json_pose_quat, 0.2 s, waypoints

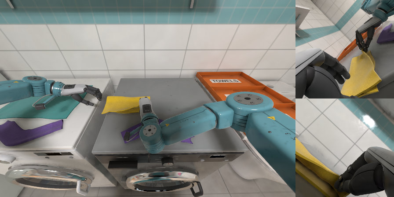R 568 21 31, 67 7 -74, 74 7 67, 0, tips 13 46 124, 21 44 124, 2 50 127. L 586 268 57, 14 -50 -86, -22 83 -52, 37, tips 15 -21 124, 21 -73 126, 4 -73 125. Base. Head 0 40. Camera 211 0 391, 76 0 -65, 0 -100 0
{"right": {"position": [0.568, 0.021, 0.031], "rotation": [0.241, 0.627, 0.692, 0.265], "gripper": 0.000, "thumb": [0.013, 0.046, 0.124], "index": [0.021, 0.044, 0.124], "middle": [0.002, 0.050, 0.127]}, "left": {"position": [0.586, 0.268, 0.057], "rotation": [0.039, -0.127, 0.955, -0.265], "gripper": 0.037, "thumb": [0.015, -0.021, 0.124], "index": [0.021, -0.073, 0.126], "middle": [0.004, -0.073, 0.125]}, "base": [0.000, 0.000, 0.000], "head": [0.000, 0.701]}

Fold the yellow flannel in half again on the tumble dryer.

{"right": {"rotation": [0.239, 0.628, 0.692, 0.262], "thumb": [0.019, 0.079, 0.107], "index": [0.018, 0.025, 0.113], "middle": [0.006, 0.035, 0.118]}, "left": {"position": [0.603, 0.256, 0.053], "rotation": [0.002, -0.003, 0.971, -0.241], "thumb": [0.015, -0.020, 0.124]}, "head": [0.002, 0.701]}
